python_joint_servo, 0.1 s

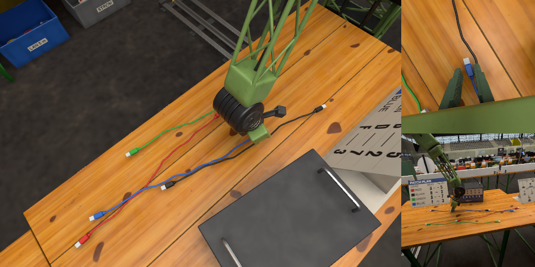R joints -9 62 94 16 47 -166, 810 171 12, -40 14 -91, 31 95 0, 25. Torso joints 830. Base. Camera 1148 318 726, -25 -34 -91, -75 66 -4
arm.servo_j([-0.162, 1.082, 1.646, 0.274, 0.825, -2.891])
arm.gripper.move(0.025)
torso.move(0.830)
base.move(0.000, 0.000, 0.000)

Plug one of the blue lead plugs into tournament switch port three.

arm.servo_j([-0.158, 1.085, 1.648, 0.260, 0.822, -2.906])
